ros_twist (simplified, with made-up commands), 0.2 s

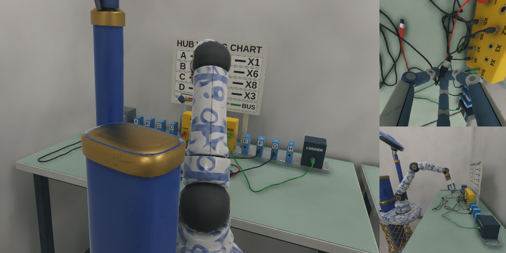R 561 286 169, 31 1 -95, 90 -32 29, 6, tips 0 -15 147, 6 9 144, -5 6 143. Base. Camera -463 -277 545, 81 50 -31, 54 -84 6

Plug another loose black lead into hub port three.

twist: {linear: {x: 0.104, y: 0.058, z: -0.020}, angular: {x: 0.56, y: -0.04, z: -1.37}}
gripper: {position: 0.000}
thumb: {thumb_x: 0.000, thumb_y: 0.000, thumb_z: 0.000}
index: {index_x: 0.000, index_y: 0.000, index_z: 0.000}
middle: {middle_x: 0.000, middle_y: 0.000, middle_z: 0.000}
cmd_vel: {linear: {x: 0.000, y: 0.000}, angular: {z: 0.00}}
